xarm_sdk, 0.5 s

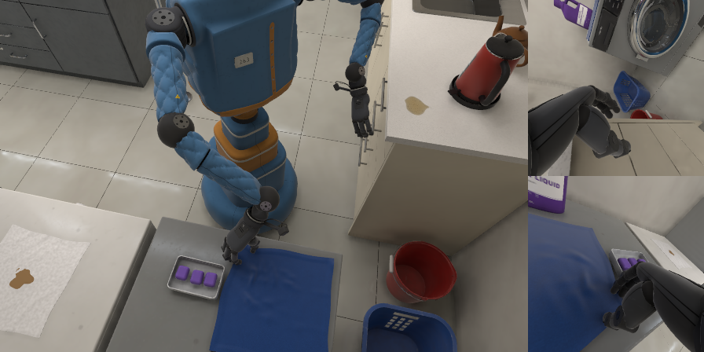R 606 -347 869, 12 -1 -99, 0 -100 1, 38, tips 17 18 123, 26 70 125, 6 75 124, -15 71 121. L 394 332 815, 35 35 -87, -71 71 0, 55, tips 17 -11 124, 27 -82 125, 6 -82 125, -16 -83 121. Camera 939 -480 1888, -45 28 -85, 54 84 -1
right.set_servo_cartesian([606.2, -347.3, 868.8, 179.7, -6.8, 0.0])
right.set_gripper_position(339)
right.move_thumb(17.2, 17.8, 123.4)
right.move_index(25.6, 70.1, 124.6)
right.move_middle(5.6, 75.0, 124.0)
right.move_ring(-14.8, 71.2, 121.0)
left.set_servo_cartesian([393.8, 332.0, 815.4, -179.8, 30.0, -134.8])
left.set_gripper_position(484)
left.move_thumb(16.9, -11.2, 123.9)
left.move_index(26.8, -82.4, 124.8)
left.move_middle(5.6, -82.3, 124.6)
left.move_ring(-15.8, -83.2, 121.3)

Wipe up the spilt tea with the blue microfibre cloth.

right.set_servo_cartesian([606.1, -347.2, 867.7, 179.8, -6.8, 0.0])
right.set_gripper_position(202)
right.move_thumb(16.8, 25.7, 123.5)
right.move_index(25.2, 60.7, 124.7)
right.move_middle(5.6, 67.8, 124.4)
right.move_ring(-14.3, 61.7, 121.0)
left.set_servo_cartesian([393.8, 331.8, 815.5, -179.8, 30.0, -134.8])
left.set_gripper_position(482)
left.move_thumb(17.0, -11.0, 123.9)
left.move_index(26.7, -82.6, 124.8)
left.move_middle(5.6, -82.5, 124.7)
left.move_ring(-15.7, -83.8, 121.7)
